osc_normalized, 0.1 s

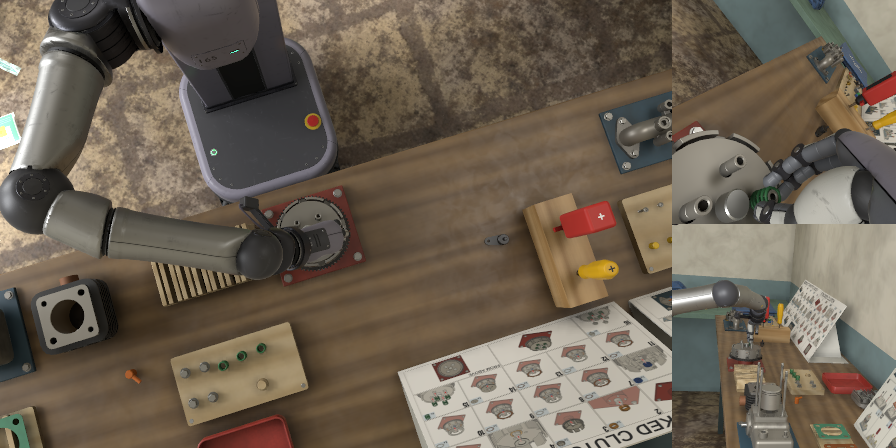R 455 71 106, 0 1 -100, 1 100 1, 9, tips 13 29 105, 20 51 105, 6 51 105, -8 35 49. Base. Camera 548 61 1122, -11 3 -99, 31 95 0

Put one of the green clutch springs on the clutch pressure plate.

[0.000, 0.000, 0.000, 0.000, 0.000, 0.000, 0.72, 0.001, -0.014, 0.000, 0.001, 0.010, 0.000, 0.000, 0.010, 0.000, 0.000, 0.000, 0.000, 0.000, 0.000, 0.000]
